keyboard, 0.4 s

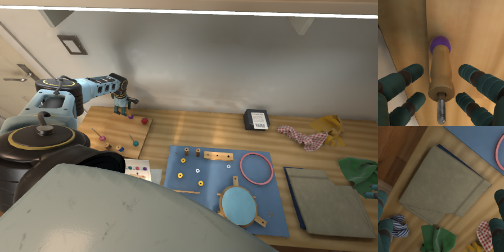R 542 428 5, 0 100 0, -52 0 85, 112, tips 19 -66 131, 19 66 131, -19 66 131, -19 -66 131. L -386 666 537, -24 97 3, -15 -1 -99, 37, tips 18 26 131, 19 -27 131, -19 -26 131, -19 25 131. Base. Head 29 57. Camera 761, 0 84 54, 100 0 0

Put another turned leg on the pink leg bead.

L> d20 r10 s3 x1
